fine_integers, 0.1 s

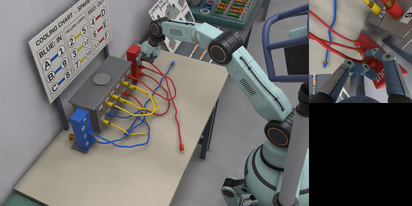R 669 -221 1001, 36 -2 -93, 93 -7 36, 33, tips 0 28 102, 19 11 146, -20 11 146. Base. Camera 89 896 2014, 30 -63 -72, -91 -42 -1
66933,-22123,100091,20869,19441,3626,3304,0,2835,10183,1942,1147,14603,-1956,1144,14601,0,0,0

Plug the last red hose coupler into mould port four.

65439,-21263,101291,20712,19635,3662,2943,0,-865,12983,2742,1647,13303,-2756,1644,13301,0,5,0
